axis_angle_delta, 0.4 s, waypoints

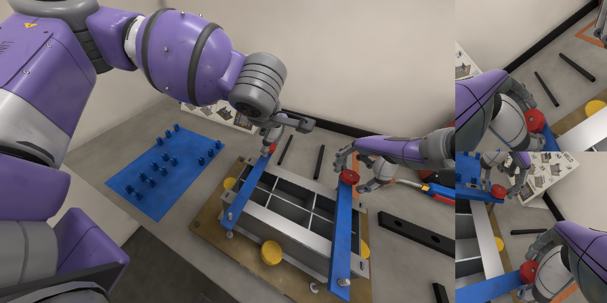R 491 -91 146, -1 -1 -100, 71 71 -1, 42, tips 15 18 125, 24 75 125, 6 75 126, -10 40 66. L 491 103 146, 1 0 -100, -100 3 -1, 42, tips 15 -18 124, 23 -75 126, 6 -75 125, -10 -40 66. Base. Camera 171 42 437, 60 36 -71, 52 -85 0

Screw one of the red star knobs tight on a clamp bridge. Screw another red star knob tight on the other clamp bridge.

right position: 0.2 -0.1 0.0; rotation: 0.02 0.00 1.00 39.7; gripper: 4.2; thumb: 0.0 0.0 0.0; index: 0.0 0.0 0.0; middle: 0.0 0.0 0.0; ring: 0.0 0.0 0.0
left position: 0.1 -0.1 0.0; rotation: 0.01 0.00 1.00 40.1; gripper: 4.2; thumb: 0.0 0.0 0.0; index: 0.0 0.0 0.0; middle: 0.0 0.0 0.0; ring: 0.0 0.0 0.0
